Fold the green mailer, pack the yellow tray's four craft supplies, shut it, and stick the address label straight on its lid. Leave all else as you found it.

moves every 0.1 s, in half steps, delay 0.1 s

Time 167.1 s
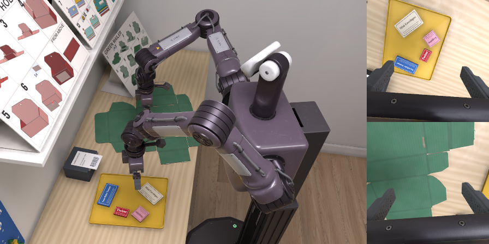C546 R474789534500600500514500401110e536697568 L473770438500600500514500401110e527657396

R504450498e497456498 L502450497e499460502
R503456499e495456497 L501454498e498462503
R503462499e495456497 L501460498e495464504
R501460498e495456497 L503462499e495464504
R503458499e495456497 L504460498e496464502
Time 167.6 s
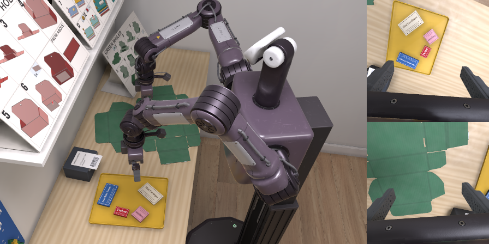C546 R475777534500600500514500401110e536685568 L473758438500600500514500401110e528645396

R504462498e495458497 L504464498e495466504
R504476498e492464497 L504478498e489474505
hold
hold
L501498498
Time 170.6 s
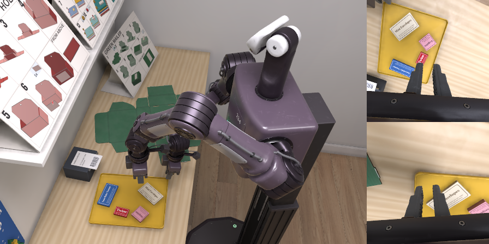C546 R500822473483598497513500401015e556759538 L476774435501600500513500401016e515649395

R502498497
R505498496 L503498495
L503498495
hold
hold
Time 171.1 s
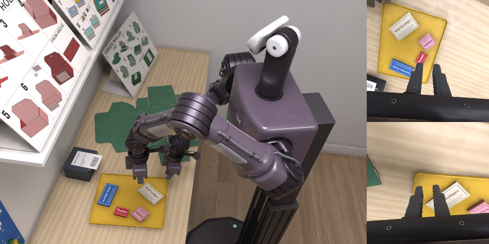C546 R500822472483598498513500401015e556759538 L476774434501600500513500401016e515649395

hold
B499497500
B497491499
B495483499
B493477499
B491471499
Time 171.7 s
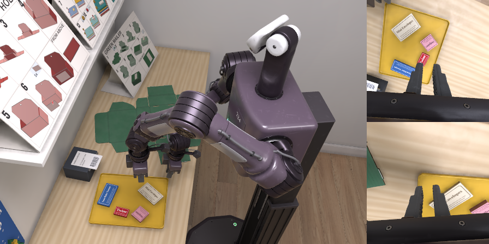C546 R501822475483598498513500401015e557759542 L477774437501600501513500401016e516649399

B490465498
B488460497
B486455497
B485451498
B485447498
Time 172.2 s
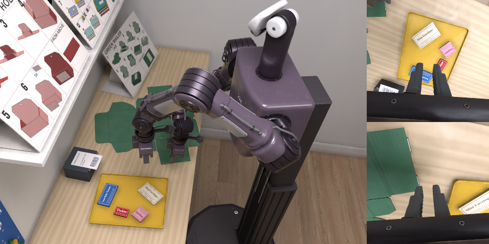C546 R505822497483598498512500401015e561759563 L480774459501600500512500401016e519649420

B484444497
B482442496
B482441496
B482440497
B482440497
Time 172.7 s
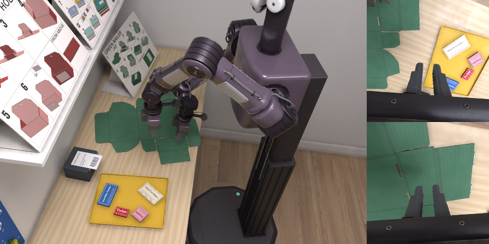C546 R511822534483598498511500401015e569759602 L486774496501600500511500401016e524649459

B482440497
B482441496
B483444497
B484447497
B485451497
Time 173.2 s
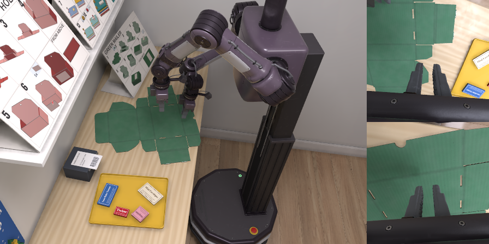C546 R517822565483598498510500400015e575759629 L491774528501600500510500401016e529649487

B486455497
B488459498
B489464498
B491470498
B493477499
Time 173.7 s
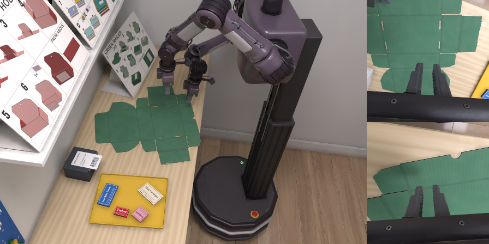C546 R522822592483598498509500400015e581759656 L496774555501600500509500400016e534649515

B495483500
B497489500
hold
hold
hold
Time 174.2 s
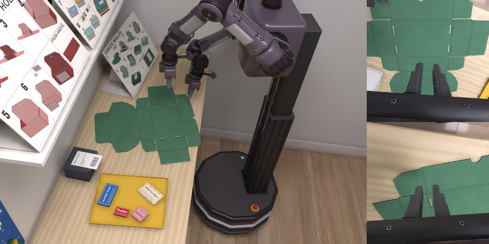C546 R524822599482598498509500400015e582760662 L498774562501600500509500400016e535649520

hold
hold
hold
hold
L504502498500498500500
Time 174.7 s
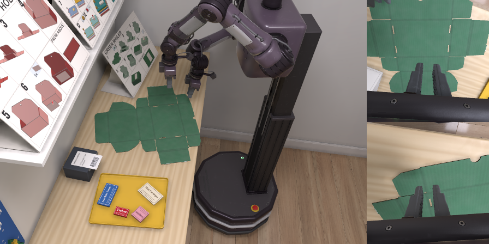C546 R524822599483598498509500400015e582759662 L498774562501600500509500400016e535649520

L507506500503494499500
L513510506504490498500
L516514511506486499500
L520518514506482499500e481522485
L525522517507478497500e478530480
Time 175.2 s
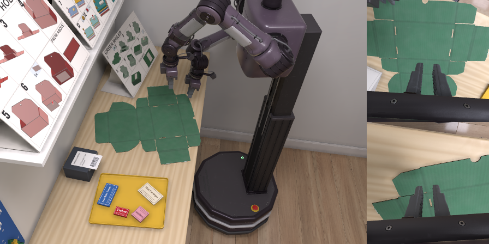C546 R524822598483598498509500400015e582759662 L500777563501600503516502401016e533651519

L528524519508474496500e477532477
L531526522509470494500e477536477
L533526523511466495500e475542473
L536528525510460492500e474548470
L539528527511456491500e474554470
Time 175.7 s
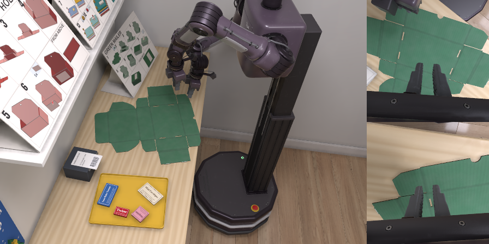C546 R524822599483598498509500400015e582759662 L507784570504599511541508409016e527660513

L541528529511452491500e477560467
L541526526510450490500e478568465
L542526524509446487500e482568463
L541524521509440487500e486574461
L539522517507436486500e490582454
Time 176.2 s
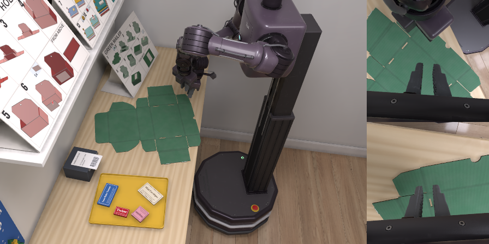C546 R524822599483598498509500400015e582759662 L519792578506597524582508444016e520680502

L536520515509434484500e497586452
L535520510508430481500e505586455
L530520502505428482500e512590455
L529522493504424481500e520592453
L526524487502422480500e528590453
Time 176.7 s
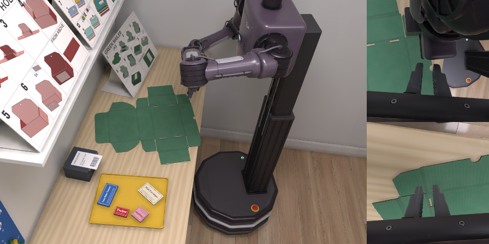C546 R524822599483598498509500400015e582759662 L527798581504595532600496500016e521700491

L523524477500420478500e536588455
L515524471501416481500e546588454
L466506496515404493500e551578455
L388466534536392511500e545558463
L357428562553390515500e541552480
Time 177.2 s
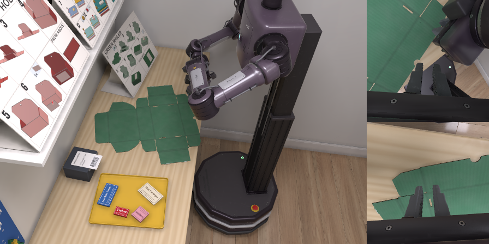C546 R524822598482598498509500400015e582759662 L525802579486591538560477577016e534726477

L404422572558406501500e543566498
L463432571557424484500e548576511
L487440561556432476500e552578519
L486446541554432472500e557574520
L479456517551430469500e562568519
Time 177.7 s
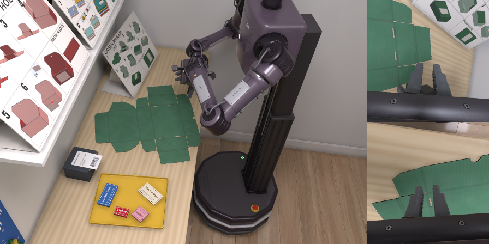C546 R524822599483598498509500400015e582759662 L506784596455571554486435574016e548746480

L471466497547430467500e568562518
L469478478544430465500e572556519
L470492462542428464500e575550518
L474504446539428461500e575542518
L480518435535428461500e575536518
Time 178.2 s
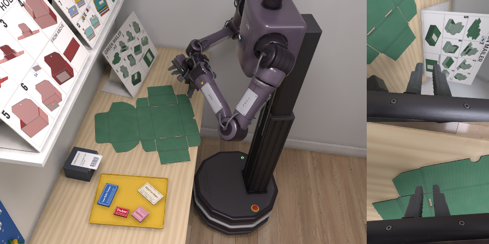C546 R524822599483598498509500400015e582759662 L498779591443567547429431513016e568761485

L486530425531428463500e575530518
L495540416528430463500e576524516
L504546413523432463500
L514552413521434463500
L524556412517436465500
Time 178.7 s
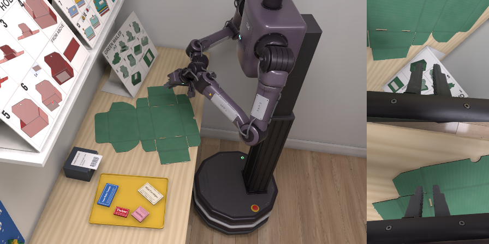C546 R524822598483598498509500400015e582759662 L495789569444578528424465445016e590767491

L533558411516438467500
L540556414512442469500
L546554420508446471500
L550548425507450473500
L552544432505454475500
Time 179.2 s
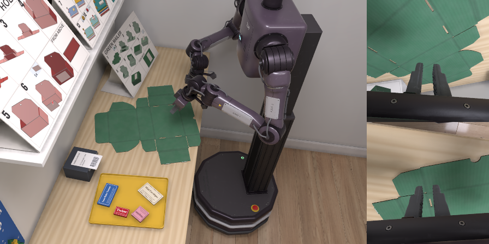C546 R524822598483598498509500400015e582760662 L506805545459591511460493409016e607767494

L553542437503458478500
L552536443502462480500
L549530451501466481500
L543524459499472484500
L537520465499476487500
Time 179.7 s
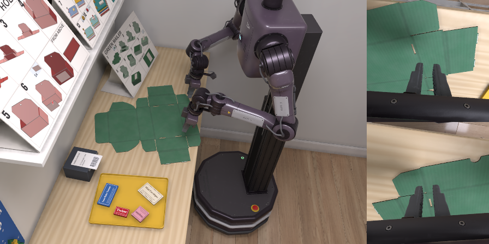C546 R524822598483598498509500400015e582760662 L518814531475597503493501400016e617765497

L532516471500480490500
L525510481500488493500
L515506489498492496500
L506502495
L502500497
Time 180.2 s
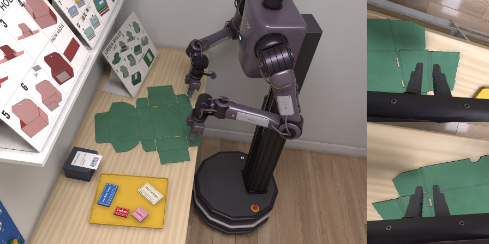C546 R524822598482598498509500400015e582760661 L526819524483598498509500400016e621763496

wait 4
L502500501
hold
L502498501
hold
hold
R498500503 L502502504501498498500
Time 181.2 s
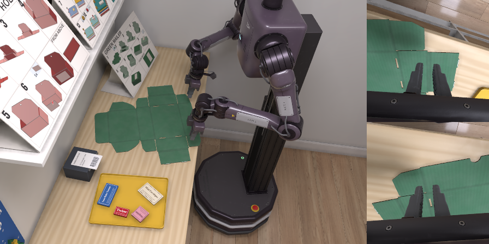C546 R524822598483598498509500400015e582760661 L526818524483598498509500400016e621763496

R480510522501494496500 L497520522502494494500
R460520543502488490500 L490538542502488490500
R454534549501486488500 L488554545501488488500
R460542543500488490500 L491560538501490491500
R478546528502494494500 L497552522
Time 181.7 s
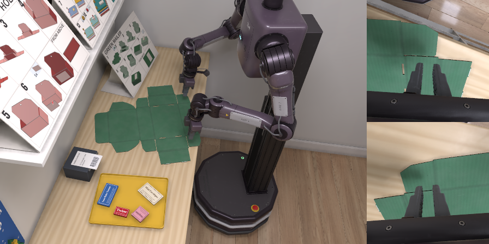C546 R516827606489599498516500401015e577759662 L524826531490599498516500401016e613766498

R494542508501498498500 L503542507
R504532498 L504530501500500500500
R505522496 L504522498
R501514498 L501514498
R500510500 L500510500
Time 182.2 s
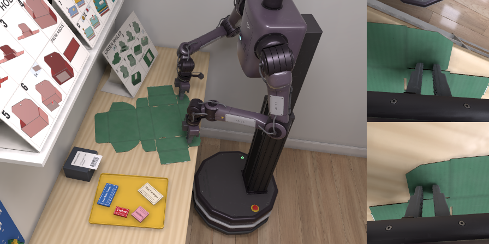C546 R513837609492600498519500402015e575758664 L523837534492600498519500402016e610768501

hold
R503508499 L501508498
R513508492500502500500 L507508490500502500500
R524508483500506500500 L512508479500506500500
R541508470498508499500 L518508467500508500500
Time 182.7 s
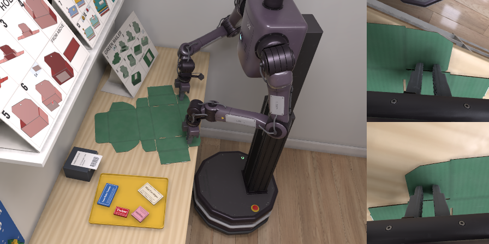C546 R513837609491600498518500402015e575758664 L523838534492600499518500402016e611767502

R552508463498508499500 L521508459500508500500
R556508461499508497500 L522508457498508499500
R554508464499510497500 L523508460498510499500
R547506467498508499500 L521508463498510499500
R538506473500506500500 L519508469498506499500
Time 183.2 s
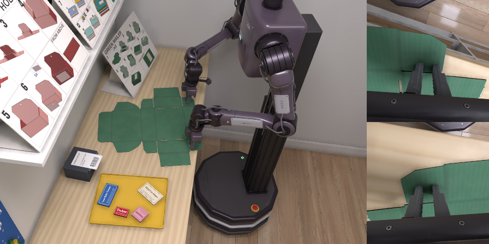C546 R523837602491600499510500400015e581759662 L527838526491600499510500400015e618766503

R524506483 L512508479
R513504492499502497500 L508508489
R509496494 L507498493
R506482499 L508484491
R497456525499500504500e514492507 L510458478498500503500
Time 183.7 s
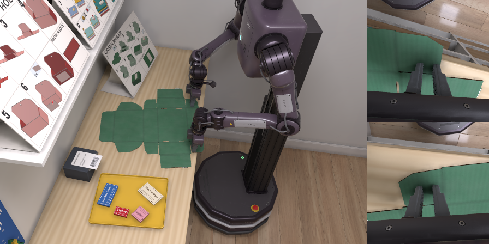C546 R528837598492600499507500400015e585760661 L529837522492600499507500400016e621764503

R493440556502498508500e521480526 L517438461497500508500
R491446586505498511500e520460555 L526444442496498509500
R489462597505498511500 L531460434493496510500
R493482563503498507500 L521480456495496507500
R495494521 L507494483
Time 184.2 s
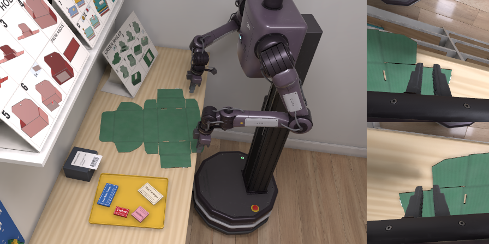C546 R526824617484599502508503400015e589750674 L535825509485599495509497400016e633758503

hold
hold
R504500498 L501500498
hold
Re511508491
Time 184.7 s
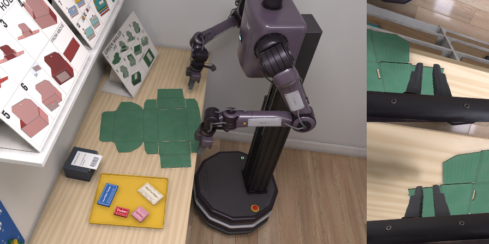C546 R525824617483599502508503400015e589750674 L535824508485599495510497401016e633758503

R501500498e531520473
Re546528459
Re550526452
Re549522451
Re546518451
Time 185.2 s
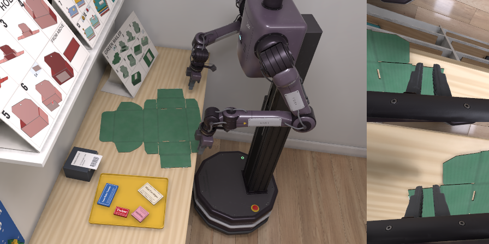C546 R525824617484599501508503400015e598754666 L535824508485599495510497401016e633758503

Re533514462
R502498501
hold
hold
hold
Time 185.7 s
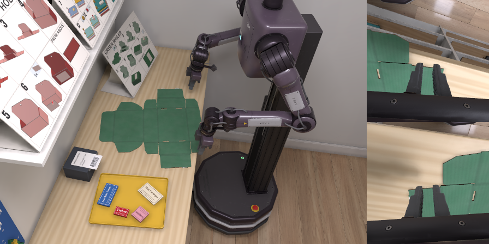C546 R525824617484599502508503400015e605757659 L535824508485599495510497401016e633758503

hold
R499528494502500490500 L497530508501500491500
R497556491502500480500 L494558515501502481500
R497552491501500481500 L494554513503502482500
R500536493502500487500 L498536506502500487500
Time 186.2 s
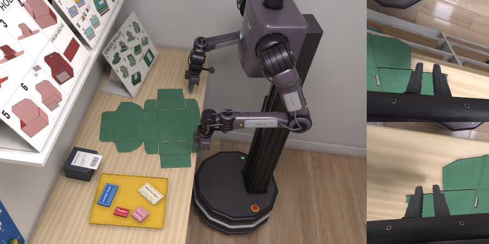C546 R525830617491600502509503400015e602762652 L534831510491600496509496400016e628761503

R503524495501500491500 L502522504500500493500
R505516496501500496500 L505516503501500496500
R505510496499500497500 L503510502501500496500
R503508495499500497500 L501508506
R501504488 L498506510
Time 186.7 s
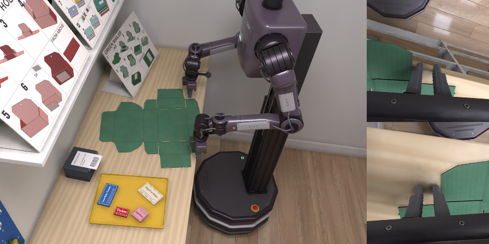C546 R525837615499600503509503400015e598765648 L534838511500600497508497400016e623764506

R501502484 L496504512
R504502483 L500502514500500500500
R503500485 L501500516
R503494482499500502500 L500494517501500503500
R501484481497500505500 L499484519503502507500
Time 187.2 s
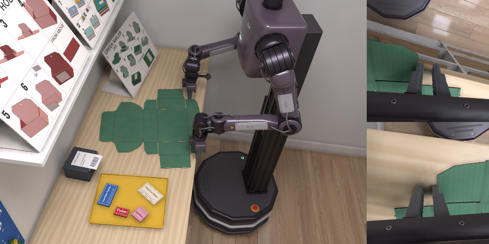C546 R525838613500600505509505400014e597765647 L533838513501600495509495401014e621764504

R503470478494498508500 L500468522503502509500
R505462475494498513500 L502460526504502512500
R507458466494500515500 L500458532503502517500
R506458460494500515500 L498458535503502517500
R506462453494498513500 L496462544504502515500
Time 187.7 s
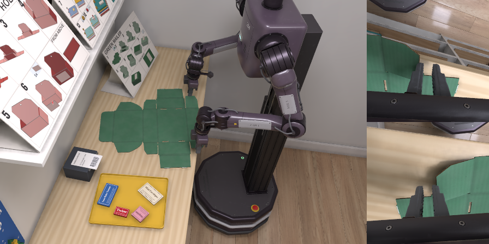C546 R525830611491599505508506400014e600763651 L533830516492599494509494401014e624762497

R505470450493498510500 L496468548504500512500
R508480447494500508500 L496478551503500509500
R505486450497500508500 L496486551503500507500
R507492451 L497490554
R505498450 L500498553
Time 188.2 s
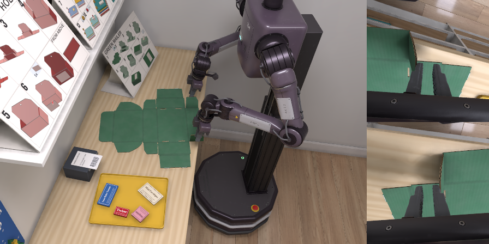C546 R526822598481598503508504400015e597761657 L532822527482598495509496401016e619760484

R508504450499500497500 L500508549501500498500
R508514457499500494500 L501516540500500493500
R507526466500500490500 L499528533501502491500
R505536475500500486500 L499538526502502487500
R506540480500500486500 L502542521503500485500
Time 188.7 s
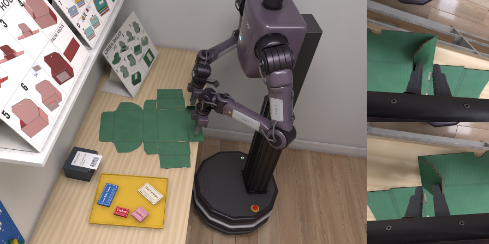C546 R527825587485599503508504400015e592765650 L531826539485599495509496400016e609764486

R504538488501500488500 L503540517502500487500
R503532492500500490500 L502532508500500490500
R502524494501500491500 L501522506500500493500
R502514497 L502512501501500496500
hold
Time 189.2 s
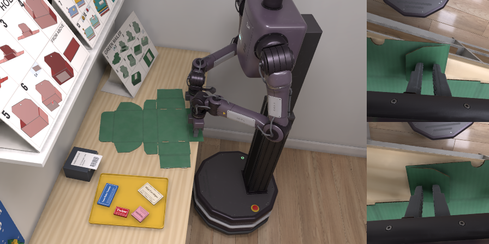C546 R528835583497600503509504400015e591768640 L531836543497600496508497400016e609767498

R502496504 L502498497
R503488507499500504500 L503490495499500504500
R501468516498500510500 L502470487499500512500
R499450526499500516500 L503452478499500516500
R498444535499500519500 L506446467499500519500
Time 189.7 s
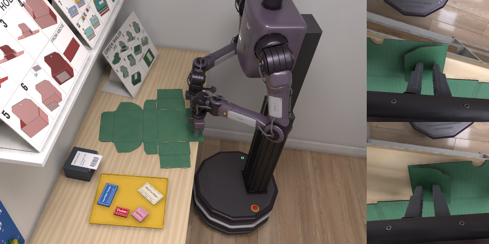C546 R528831586492600502508503400015e594766646 L531831541492600496508497400016e610765491

R495446545499500519500 L506448456499500519500
R491448559499500519500 L502450438497500518500
R480454564499500516500e512470552 L490454427499500516500
R452480552 L460476438
R427508535501500498500 L433504453498500499500
